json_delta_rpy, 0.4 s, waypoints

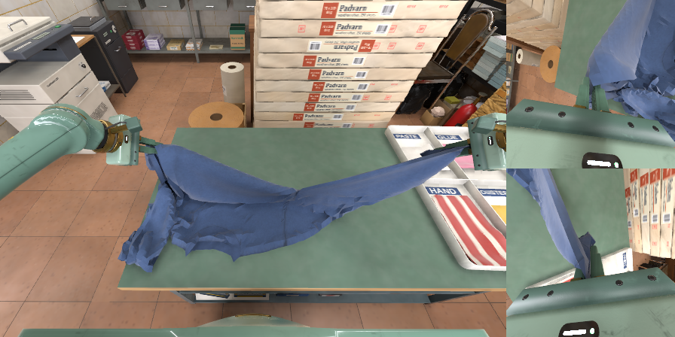R 478 -474 1098, 52 20 -83, 85 0 53, 3. L 523 264 1070, 53 -40 -75, -82 0 -57, 7. Base. Head 0 50. Camera 114 0 1470, 64 0 -77, 0 -100 0

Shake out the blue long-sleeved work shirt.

{"right": {"position": {"x": 32.0, "y": -3.2, "z": -45.0}, "rotation": {"roll": -0.7, "pitch": 0.0, "yaw": -0.6}, "grip": 0.04}, "left": {"position": {"x": 44.8, "y": -11.3, "z": -45.6}, "rotation": {"roll": 0.2, "pitch": -1.7, "yaw": 0.6}, "grip": 0.05}, "base": {"forward": 0.0, "left": 0.2, "turn_left": 0.0}, "head": {"pan": 0.1, "tilt": -0.1}}
